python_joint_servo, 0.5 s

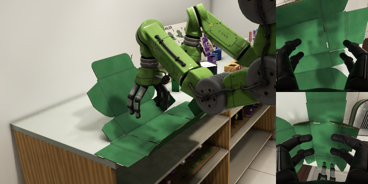R joints -9 -16 69 74 122 150 -52, 505 -117 950, 21 9 -97, -98 1 -21, 38, tips 18 -27 130, 18 27 130, -18 27 130, -18 -26 130. L joints -14 -7 60 68 106 161 18, 503 99 916, 8 2 -100, 24 97 3, 98, tips 18 57 147, 18 -56 147, -18 -56 147, -18 56 147. Torso joints 691. Base. Camera -118 853 1297, 63 -71 -31, -76 -64 -7
right.servo_j([-0.152, -0.281, 1.202, 1.290, 2.124, 2.621, -0.902])
right.gripper.move(0.038)
right.move_thumb(0.018, -0.027, 0.130)
right.move_index(0.018, 0.027, 0.130)
right.move_middle(-0.018, 0.027, 0.130)
right.move_ring(-0.018, -0.026, 0.130)
left.servo_j([-0.252, -0.115, 1.047, 1.187, 1.851, 2.814, 0.311])
left.gripper.move(0.098)
left.move_thumb(0.018, 0.057, 0.147)
left.move_index(0.018, -0.056, 0.147)
left.move_middle(-0.018, -0.056, 0.147)
left.move_ring(-0.018, 0.056, 0.147)
torso.move(0.691)
base.move(0.000, 0.000, 0.000)

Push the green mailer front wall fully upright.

right.servo_j([-0.389, -0.596, 1.101, 1.726, 2.119, 2.350, -0.569])
right.gripper.move(0.039)
right.move_thumb(0.018, -0.028, 0.131)
right.move_index(0.018, 0.028, 0.130)
right.move_middle(-0.018, 0.028, 0.130)
right.move_ring(-0.018, -0.028, 0.131)
left.servo_j([-0.068, -0.420, 1.208, 1.390, 2.124, 2.629, -0.320])
left.gripper.move(0.063)
left.move_thumb(0.018, 0.044, 0.146)
left.move_index(0.018, -0.033, 0.133)
left.move_middle(-0.018, -0.033, 0.132)
left.move_ring(-0.018, 0.033, 0.133)
torso.move(0.693)
